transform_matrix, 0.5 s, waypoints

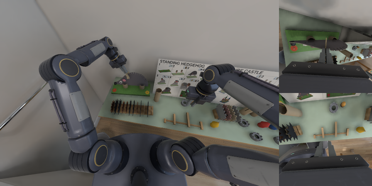R 293 -283 226, 0 0 -100, -19 -98 0, 16. L 588 105 199, -3 -43 -90, -8 -90 43, 2. Base. Head 0 54. Camera 45 0 682, 58 0 -82, 0 -100 0
right matrix: 0.982 -0.191 -0.002 0.293 -0.191 -0.982 0.004 -0.283 -0.003 -0.004 -1.000 0.226; gripper: 0.016
left matrix: 0.996 -0.081 -0.031 0.588 -0.087 -0.899 -0.429 0.105 0.007 0.430 -0.903 0.199; gripper: 0.002
base: 0.000 0.000 0.000
head: -0.002 0.951

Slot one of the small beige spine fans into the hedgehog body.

right matrix: 0.982 -0.191 -0.002 0.294 -0.191 -0.982 0.006 -0.283 -0.003 -0.005 -1.000 0.226
left matrix: 0.996 -0.081 -0.032 0.587 -0.087 -0.897 -0.433 0.102 0.007 0.434 -0.901 0.193; gripper: 0.000
head: -0.003 0.950
